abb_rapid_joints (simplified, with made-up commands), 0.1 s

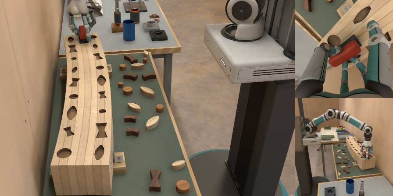R joints 33 54 61 0 64 -33, 638 -378 182, 0 0 -100, 100 0 0, 28, tips 0 -23 146, 89 -29 145, 12 18 146, -10 20 145, -95 -31 143. Torso joints 695. Base. Camera 580 1144 826, -13 -82 -56, -99 15 0
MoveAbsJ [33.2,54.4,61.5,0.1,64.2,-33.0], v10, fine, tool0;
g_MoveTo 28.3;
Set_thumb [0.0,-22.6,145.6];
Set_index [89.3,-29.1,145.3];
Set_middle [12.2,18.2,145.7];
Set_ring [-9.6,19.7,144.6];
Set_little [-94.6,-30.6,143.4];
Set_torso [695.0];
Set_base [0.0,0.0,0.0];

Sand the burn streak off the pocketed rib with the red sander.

MoveAbsJ [34.6,56.5,58.3,0.0,65.2,-34.3], v150, fine, tool0;
g_MoveTo 13.6;
Set_thumb [0.0,1.6,131.2];
Set_index [89.2,-29.1,145.3];
Set_middle [2.6,-2.4,133.7];
Set_ring [-2.0,1.6,134.6];
Set_little [-99.3,-32.0,140.1];
